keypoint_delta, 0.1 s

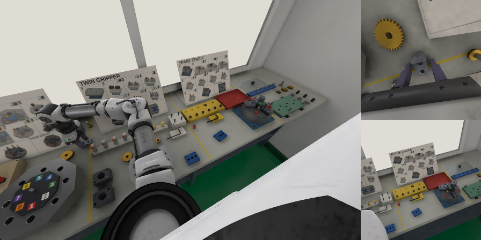R -520 570 340, 0 100 0, -33 0 94, 47. Base. Head -26 49. Camera 1440, 0 75 66, 100 0 0

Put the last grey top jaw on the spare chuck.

R500500500487501538513501462 B500500500
